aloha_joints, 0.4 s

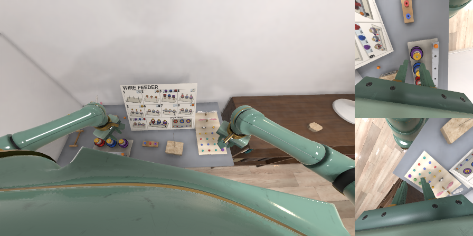R joints 40 41 -68 121 91 -119 135, 318 -161 193, 0 0 -100, 42 91 0, 36. L joints -12 62 -18 118 77 -92 139, 264 381 133, 0 1 -100, -98 20 0, 30. Torso joints 499. Base. Head 12 59. Camera 91 14 721, 50 11 -86, 21 -98 0
[-0.213, 1.085, -0.309, 2.052, 1.343, -1.609, 2.427, 0.27, 0.706, 0.707, -1.179, 2.108, 1.587, -2.070, 2.364, 0.32, 0.499, 0.000, 0.000, 0.000, 0.209, 1.029]

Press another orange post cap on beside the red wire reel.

[0.092, 1.031, -0.345, 1.819, 1.525, -1.773, 2.595, 0.27, 0.705, 0.707, -1.179, 2.108, 1.587, -2.070, 2.363, 0.32, 0.499, 0.000, 0.000, 0.000, 0.208, 1.029]
